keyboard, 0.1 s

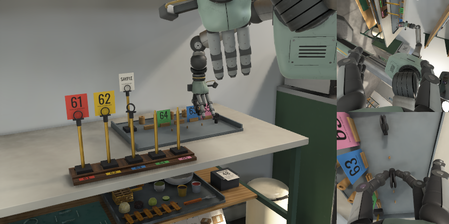R 132 440 1591, 0 100 -2, 41 -1 -91, 11, tips 0 -16 145, 23 91 139, 0 12 147, -23 82 143. L 101 32 636, 17 47 86, -9 -87 49, 126, tips 0 76 145, 23 -74 147, 0 -74 147, -23 -74 147. Base. Camera 527, -1 27 96, 100 3 0

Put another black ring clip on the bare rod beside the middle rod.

R> a12 r7 s13 x11
